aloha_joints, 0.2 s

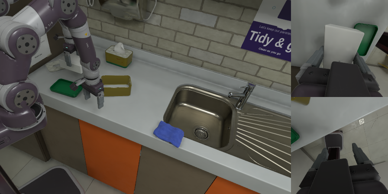R joints -11 20 33 112 2 14 0, 358 -123 143, 1 0 -100, 16 -99 0, 80. L joints 8 38 21 92 0 29 -73, 469 252 138, 0 -1 -100, -91 -42 0, 91. Torso joints 880. Base. Camera -14 -754 833, 57 48 -67, 71 -70 11
[0.140, 0.660, 0.360, 1.614, 0.003, 0.506, -1.275, 0.97, -0.193, 0.351, 0.581, 1.960, 0.031, 0.241, 0.005, 0.85, 0.880, 0.000, 0.000, 0.000]

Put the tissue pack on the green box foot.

[0.128, 0.666, 0.357, 1.606, -0.007, 0.512, -1.256, 0.89, -0.179, 0.358, 0.581, 1.953, 0.045, 0.244, -0.022, 0.85, 0.880, -0.018, 0.025, 0.047]
